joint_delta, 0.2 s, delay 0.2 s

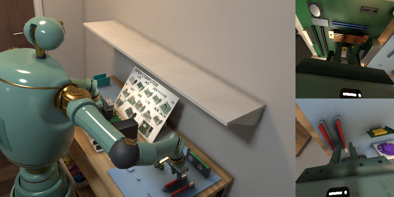R joints 93 103 -107 104 97 -61 -146, 348 -587 79, 26 -6 -96, 23 97 0, 25. L joints 55 15 -73 114 79 -124 -77, 398 -5 61, 27 -11 -96, 39 92 0, 18. Torso joints 299. Base. Camera -404 -942 964, 68 51 -53, 66 -75 11

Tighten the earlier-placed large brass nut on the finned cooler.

R500500500501500500501500 L499507501505496516456482 B500500500
